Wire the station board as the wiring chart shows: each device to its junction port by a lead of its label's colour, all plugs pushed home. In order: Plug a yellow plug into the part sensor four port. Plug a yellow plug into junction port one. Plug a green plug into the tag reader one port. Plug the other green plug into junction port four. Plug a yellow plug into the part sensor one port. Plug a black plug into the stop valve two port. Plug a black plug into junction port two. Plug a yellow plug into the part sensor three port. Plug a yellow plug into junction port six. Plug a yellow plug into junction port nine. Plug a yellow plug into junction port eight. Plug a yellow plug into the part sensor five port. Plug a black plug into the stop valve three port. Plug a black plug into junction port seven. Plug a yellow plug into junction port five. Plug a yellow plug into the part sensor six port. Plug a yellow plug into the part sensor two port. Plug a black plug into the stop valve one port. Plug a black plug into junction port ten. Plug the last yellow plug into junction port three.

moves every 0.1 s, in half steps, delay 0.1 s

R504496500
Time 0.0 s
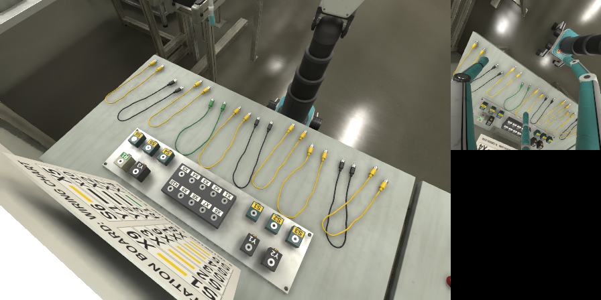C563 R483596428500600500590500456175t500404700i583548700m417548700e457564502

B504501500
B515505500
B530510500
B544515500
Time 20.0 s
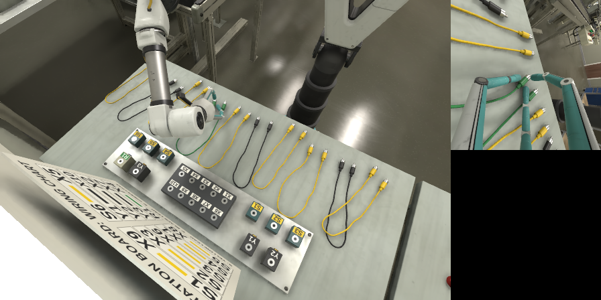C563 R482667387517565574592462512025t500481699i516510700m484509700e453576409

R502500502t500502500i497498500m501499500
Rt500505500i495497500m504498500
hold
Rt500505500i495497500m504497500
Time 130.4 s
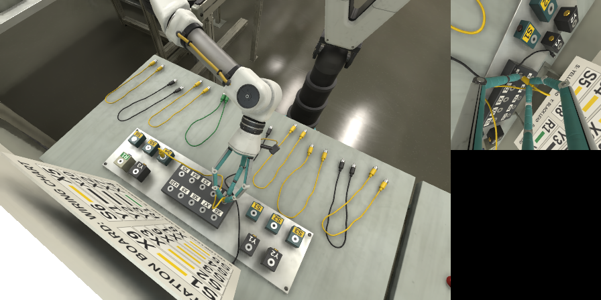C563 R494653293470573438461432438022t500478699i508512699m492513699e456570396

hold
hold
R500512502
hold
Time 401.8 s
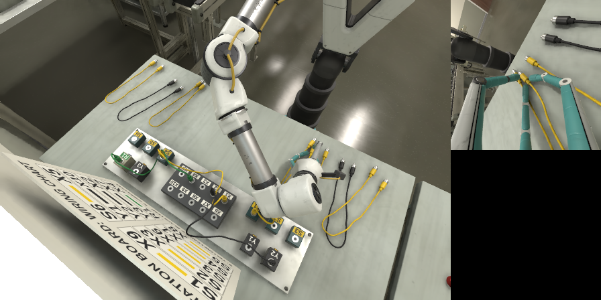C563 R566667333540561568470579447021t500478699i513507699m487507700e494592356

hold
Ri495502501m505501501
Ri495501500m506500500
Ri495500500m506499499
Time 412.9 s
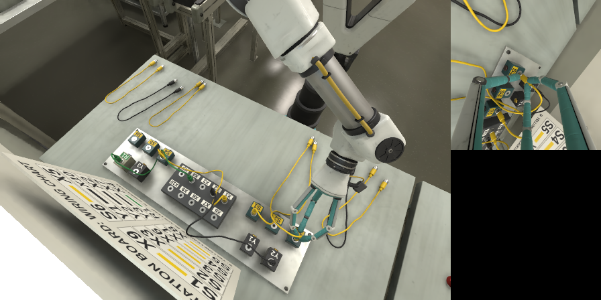C563 R542652267469572438462431439014t500478699i506507700m495507700e508542349

R504510502
R504512504i495496498m504496498
hold
hold
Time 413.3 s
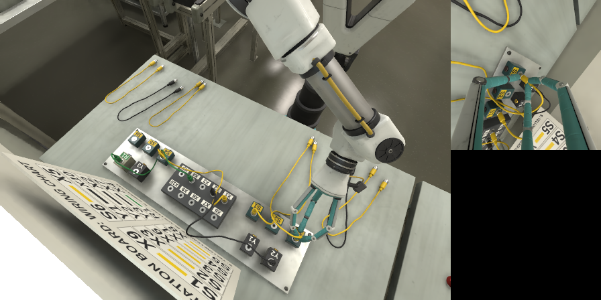C563 R543653267469572438462431439016t500478699i506509700m495509700e508543349

Ri495494498m504494499
hold
R502508500
hold
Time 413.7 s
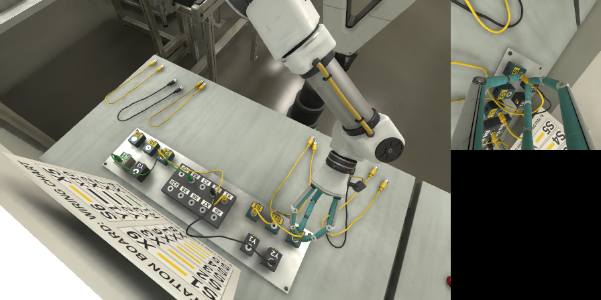C563 R543653268469572438462431439017t500478699i507509700m494510700e508543349

hold
R502510502
R502512502
R502514502
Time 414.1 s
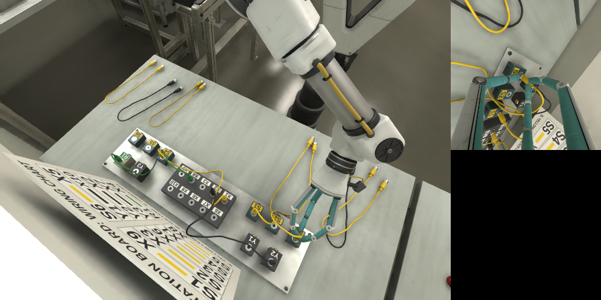C563 R543653268469572438462431439017t500478699i507509700m494510700e508543349

R502516500
R504514500
hold
R504510502
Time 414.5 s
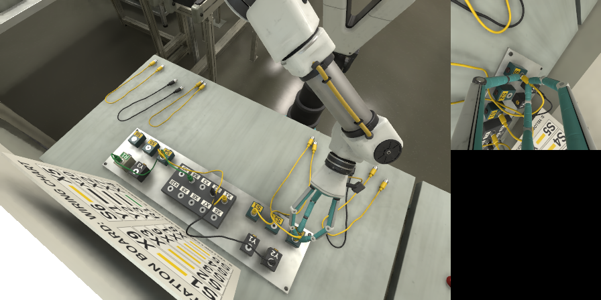C563 R543655268469572438462431439017t500478699i507509700m494510701e508544348

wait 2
R502504498
R500500496
R501496494
R499494494
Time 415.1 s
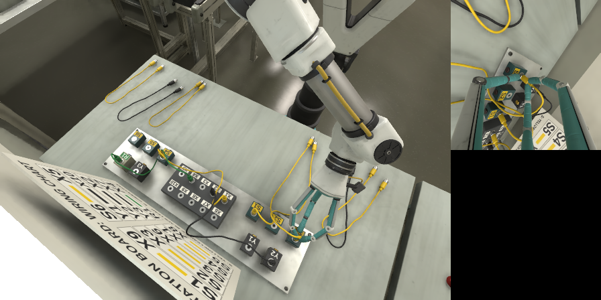C563 R543654267469572438462431439016t500478699i506508700m494509701e508544348

R499492494
R499492494
R500492496m505499499
R500492498
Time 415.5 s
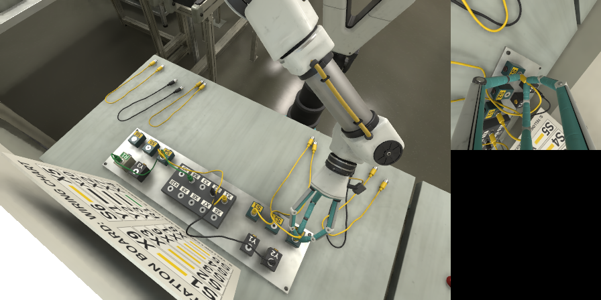C563 R542653266469572438462431438011t500478699i506504700m494505700e508543349

hold
R502494500m504499499
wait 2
Ri503502499m497502499
Rm497503499
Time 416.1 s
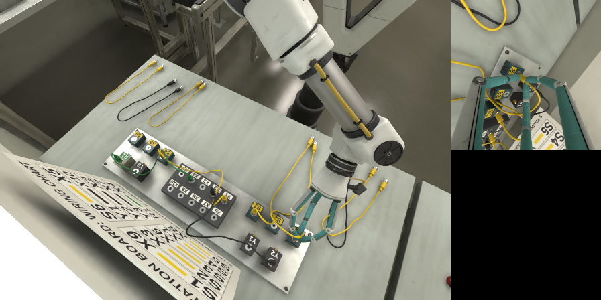C563 R542653266469573438462431438010t500478699i505502700m495504700e508543349

hold
Ri504503500m495503500
Ri505504501
Rm496501500
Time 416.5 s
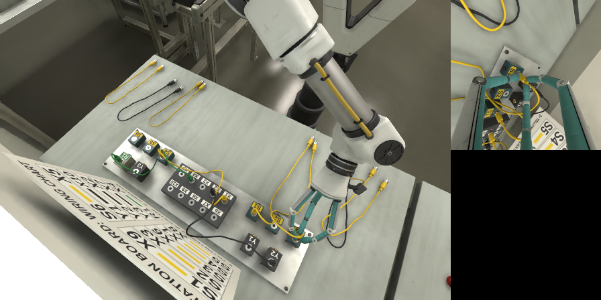C563 R542652266469572438462431438016t500478699i509505699m491507700e508542349

hold
hold
hold
R505484509
R510468517
